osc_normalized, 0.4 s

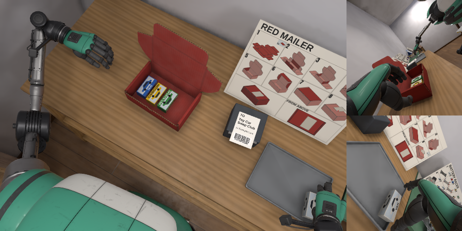R 429 -493 67, 10 -33 -94, 99 10 7, 96, tips 15 -12 123, 24 105 125, 6 106 125, -10 40 66, -22 39 59. L 530 336 151, 2 -58 -81, -3 81 -59, 44, tips 15 -18 124, 21 -76 125, 4 -77 126, -13 -77 121, -27 -79 109. Base. Camera 200 -77 960, 31 13 -94, 43 -90 2

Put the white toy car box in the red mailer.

[0.005, -0.001, -0.173, 0.000, 0.000, 0.000, -0.99, 0.000, 0.000, 0.000, 0.000, 0.000, 0.000, 0.000, 0.000, 0.000, 0.000, 0.000, 0.000, 0.000, 0.000, 0.000, 0.000, 0.000, 0.000, 0.000, 0.000, 0.000, 0.08, 0.000, 0.000, 0.000, 0.000, 0.000, 0.000, 0.000, 0.000, 0.000, 0.000, 0.000, 0.000, 0.000, 0.000, 0.000, 0.000, 0.000, 0.000]
